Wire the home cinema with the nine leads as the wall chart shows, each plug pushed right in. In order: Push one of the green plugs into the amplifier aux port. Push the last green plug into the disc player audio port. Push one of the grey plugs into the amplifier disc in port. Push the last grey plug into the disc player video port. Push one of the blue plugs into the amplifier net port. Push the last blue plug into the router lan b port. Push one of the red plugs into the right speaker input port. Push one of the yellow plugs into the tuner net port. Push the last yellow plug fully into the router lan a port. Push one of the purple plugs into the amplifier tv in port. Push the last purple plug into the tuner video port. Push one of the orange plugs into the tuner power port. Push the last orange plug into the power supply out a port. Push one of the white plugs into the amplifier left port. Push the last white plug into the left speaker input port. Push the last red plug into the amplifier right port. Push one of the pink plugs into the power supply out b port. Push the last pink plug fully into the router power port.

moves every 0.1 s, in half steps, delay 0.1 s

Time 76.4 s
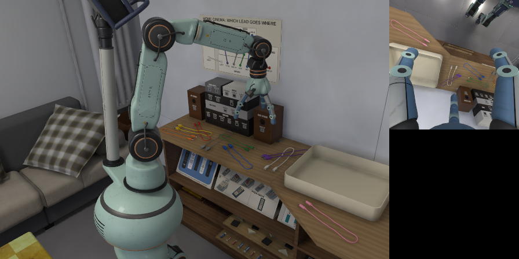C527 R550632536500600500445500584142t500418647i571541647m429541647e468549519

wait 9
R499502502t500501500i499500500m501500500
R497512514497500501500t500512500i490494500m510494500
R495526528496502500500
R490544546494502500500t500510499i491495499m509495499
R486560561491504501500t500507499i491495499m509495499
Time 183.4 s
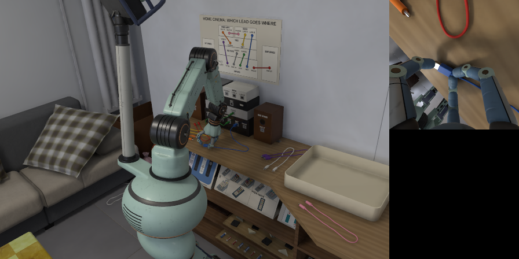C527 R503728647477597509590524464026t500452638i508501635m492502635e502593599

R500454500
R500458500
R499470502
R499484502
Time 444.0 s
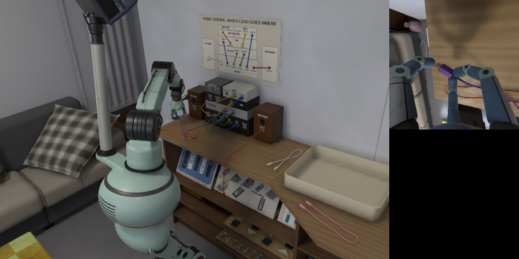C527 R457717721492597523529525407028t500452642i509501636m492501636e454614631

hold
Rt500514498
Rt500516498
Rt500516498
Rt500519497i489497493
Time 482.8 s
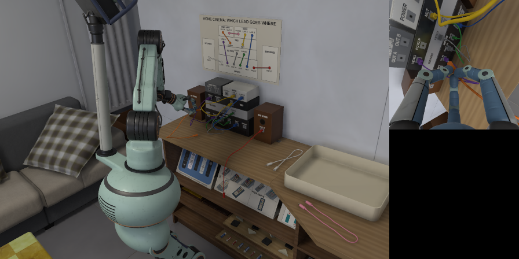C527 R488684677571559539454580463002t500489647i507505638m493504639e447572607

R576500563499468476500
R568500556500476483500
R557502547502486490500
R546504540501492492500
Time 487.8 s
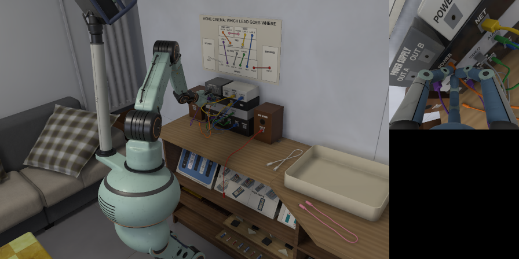C527 R515684701570542558482588457003t500489646i508506638m493505638e463587616

Rt500488501
Rt500498501
Rt500504500
Rt500495499i494496495m507496495
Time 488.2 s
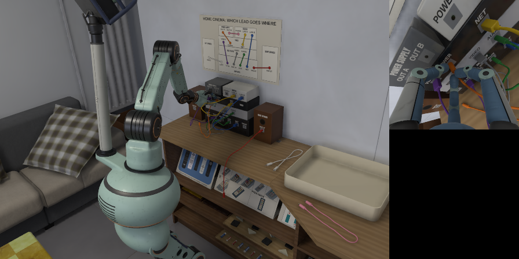C527 R515684701570543557482588457009t500481647i508505638m493504638e463587616

Rt500489493
R508498507t500487487
R498490499t500491487i495497496m506497495
R485480490499498497500t500500492m506497496
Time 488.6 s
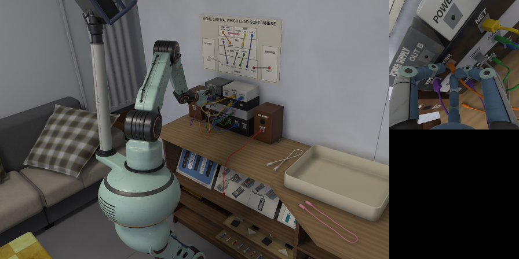C527 R515684701570542557482588457015t500471638i508505637m493504637e463587616

R472472478491490496500
R465466470483482493500t500504499
R470468473476474490500t500505500
R476474479470468488500t500506500
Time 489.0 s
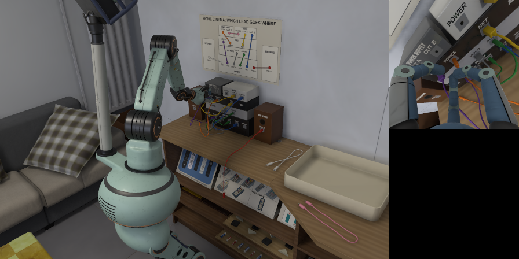C527 R509678697566545560490585448010t500473632i507503635m495502635e461580611

R482480486467464485500
R484482487468462483500t500507500i506505498m495504498
R487482488471462482500t500503500i509507498m489508497
R489484491473462482500
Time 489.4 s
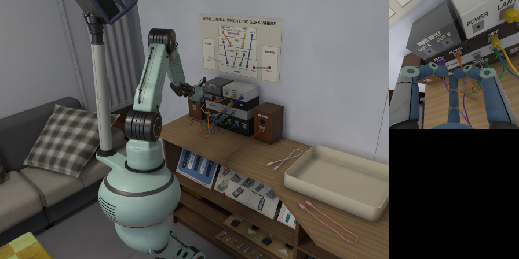C527 R504673694555552565516570430008t500481633i509504633m493503634e461571603

R490486494473462482500
R490486494473462481500
R490486492474462479500
R491486494476462479500i501500500
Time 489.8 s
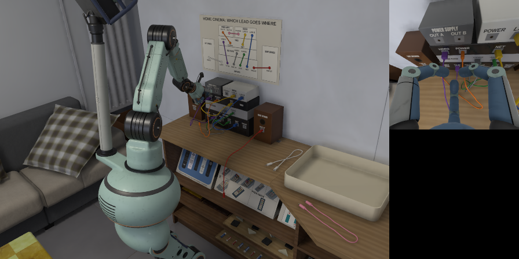C527 R502670692544558568546551427021t500481633i516509633m484509632e461567597

R491486494476460479500
R491488494476460479500
R488488493475460481500
R484488491475462488500
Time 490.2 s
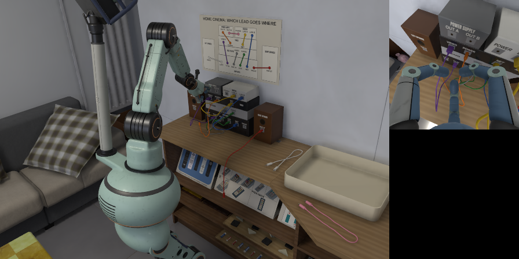C527 R499667691532566568575526440022t500481633i517509633m484510632e462563591

R481492488472468506500
R477494486470474520500
R477496486473470513500
R482500491477462499500
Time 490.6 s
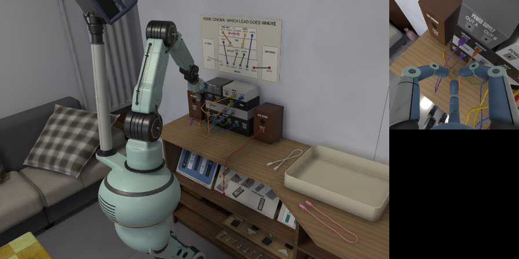C527 R494667688515579560585521452022t500481633i517509633m484510632e462561588

R485502494479456489500
R489504495483456484500
R491504496485456483500
R491506496483454482500
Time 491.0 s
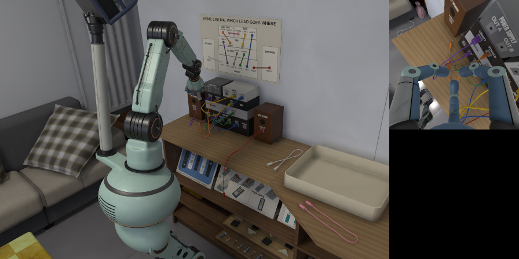C527 R491667686504586550598507479022t500481633i517509633m484510632e463562589

R491504496483454482500
R491506496485454483500
R491506496485454483500
R493506497485454483500
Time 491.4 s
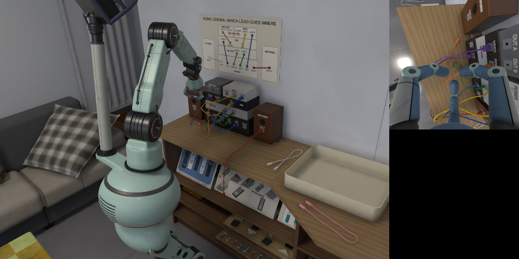C527 R489669685500592539598492519022t500481633i517509633m484510632e464564592

R493506497484456485500
R491508496484456487500
R491510496484454487500
R491508496484454487500
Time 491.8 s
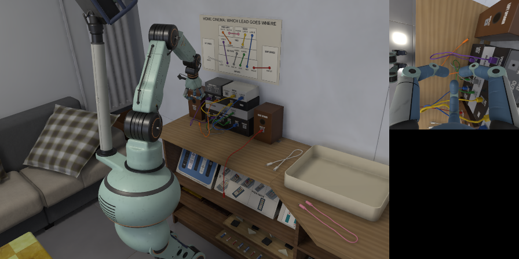C527 R487670684499596529587487548022t500481633i517509633m484510632e464565594

R491508496484454487500
R491510496484454487500
R490510498482454486500
R490510498481454488500
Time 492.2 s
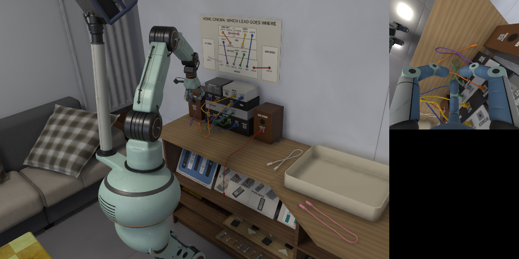C527 R485672682500598517563487576022t500481633i517509633m484510632e463568598

R490510498480454490500
R491510496482456491500
R491510496482458491500
R493510497483462493500
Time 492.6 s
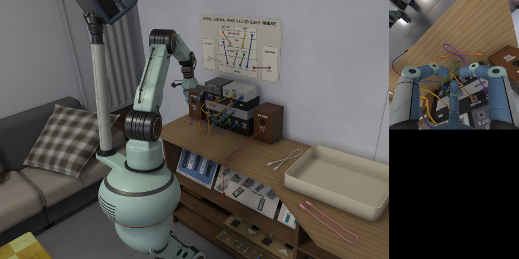C527 R483675681505600502529496596022t500481633i517509633m484510632e461573604

R492510499485468494500
R494508500487472495500
R494506500489476495500
R496504498491482496500
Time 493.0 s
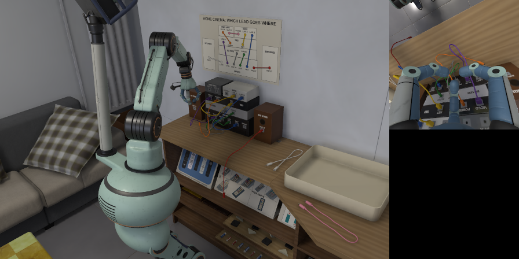C527 R482676681509599495510504599022t500481633i517509633m484510632e460576607

R498502499494490498500
hold
hold
B500502500
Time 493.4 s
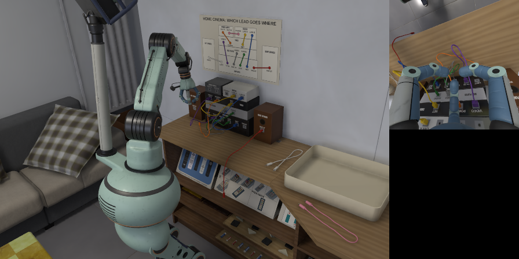C527 R481677681510599492503508600022t500481633i517509633m484510632e460577609

B501507500
B503514500
B505521500
B506527500
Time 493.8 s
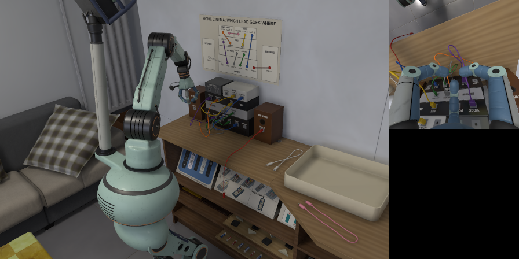C527 R479676684510599492503507600022t500481633i517509633m484510632e458577611

B507531499
B507532499
B507533500
B506531500
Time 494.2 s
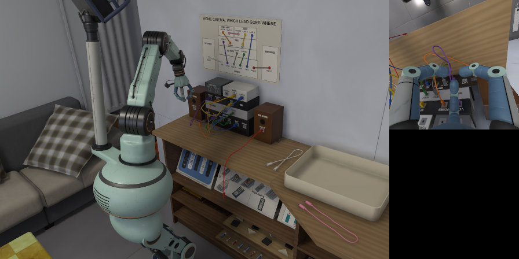C527 R472677695510599492504508600022t500481633i517509633m484510632e451577622

B506528500
B505523499
B504517499
B502510500
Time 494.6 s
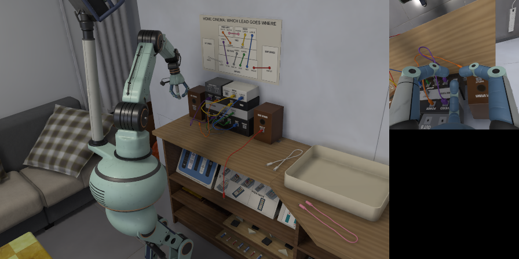C527 R465677705511599492504508600022t500481633i517509633m484510632e444577632

hold
hold
hold
R500500500
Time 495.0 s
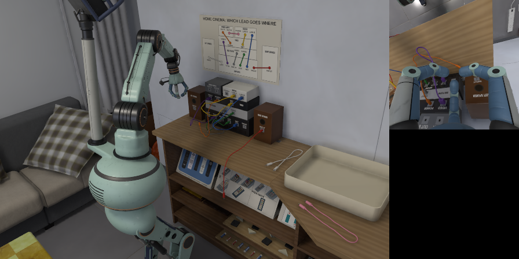C527 R464677706510599492504508600022t500481633i517509633m484510632e442577635

hold
hold
hold
R508518501500502500500
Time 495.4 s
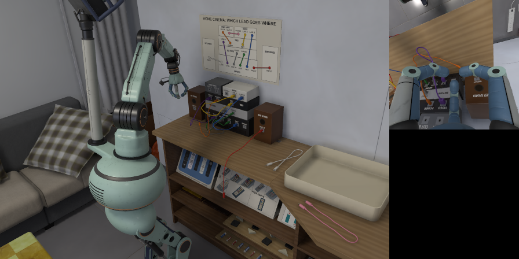C527 R464677706510599492504508600022t500481633i517509633m484510632e442577634

R517538505497504501500
R527558509497506501500
R532572511497508501500
R540586512498510499500
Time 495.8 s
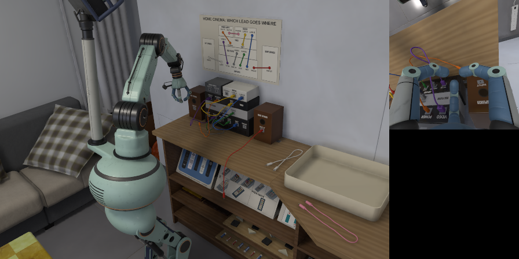C527 R469688708509599490508510599022t500481633i517509633m484510632e446585640

R547596513498510499500
R547594511500510500500
R545584505500508500500
R540572501501504498500
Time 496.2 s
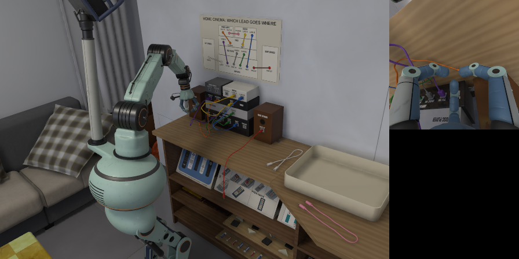C527 R478706710508599488515511598022t500481633i517509633m484510632e451597646

R535562499501502498500
R531550498503502499500
R529540497
R522530498
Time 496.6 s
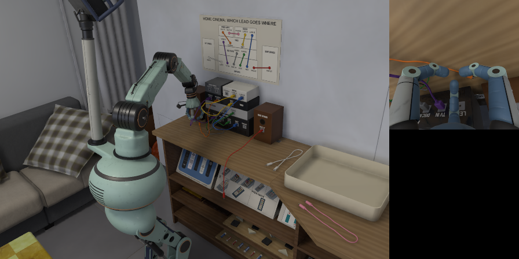C527 R486719709508599488517511598022t500481633i517509633m484510632e456607649

R516522498
hold
hold
hold
